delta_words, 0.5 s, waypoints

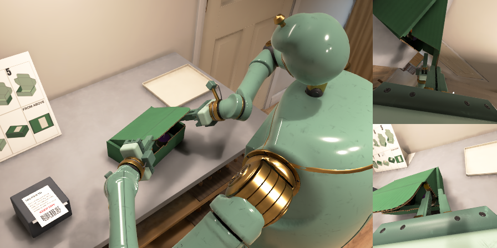R 61 839 969, -77 54 35, 49 14 86, 18. L -42 787 789, 28 14 95, -39 -89 24, 2. Base. Camera 954, 6 67 74, 100 -8 0

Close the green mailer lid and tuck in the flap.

R right 25 up 6 away 23 tipaway 0 L right 2 up 1 away 3 tipnear 1 tipright 1 open 15 B500500500
